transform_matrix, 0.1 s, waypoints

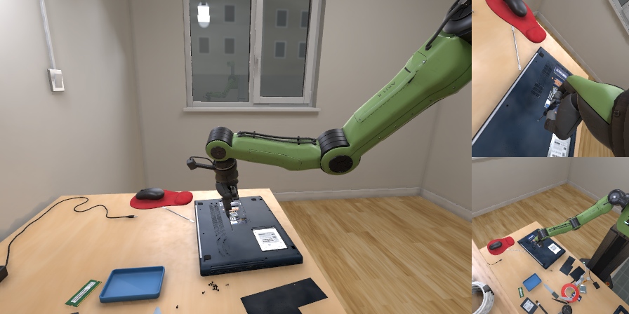R 483 -422 826, -17 27 -95, -8 -96 -26, 0, tips 16 36 106, 19 57 107, 6 46 63, -10 43 56. Camera 543 244 1181, -11 -96 -27, -99 11 1
matrix: 0.983 -0.076 -0.168 0.483 -0.028 -0.962 0.270 -0.422 -0.182 -0.261 -0.948 0.826; gripper: 0.000; thumb: 0.016 0.036 0.106; index: 0.019 0.057 0.107; middle: 0.006 0.046 0.063; ring: -0.010 0.043 0.056

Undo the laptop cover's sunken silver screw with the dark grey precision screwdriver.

matrix: 1.000 0.024 -0.013 0.473 0.026 -0.984 0.175 -0.419 -0.009 -0.176 -0.984 0.826; thumb: 0.020 0.055 0.094; index: 0.023 0.038 0.093; middle: 0.006 0.044 0.063
